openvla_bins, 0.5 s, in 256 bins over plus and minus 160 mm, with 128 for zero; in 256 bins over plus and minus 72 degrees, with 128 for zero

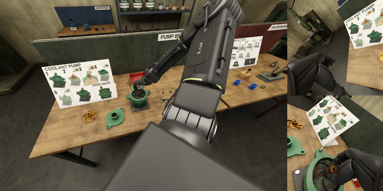R -37 -28 656, -4 70 71, -71 -52 47, 20, tips 13 21 104, 20 53 105, 5 53 105, -8 33 50, -18 33 45. L -477 108 299, 0 68 74, 83 42 -38, 81, tips 13 10 103, 18 -89 104, 3 -90 105, -11 -90 102, -24 -88 86. Base. Head -56 48. Camera 599, 0 -67 -74

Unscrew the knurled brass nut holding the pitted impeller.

128 129 127 139 63 54 15 128 128 128 128 128 128 128 128 128 127 129 126 128 130 126 128 128 128 128 128 128 255 128 128 128 128 128 128 128 128 128 128 128 128 128 128 128 128 128 128 128 128
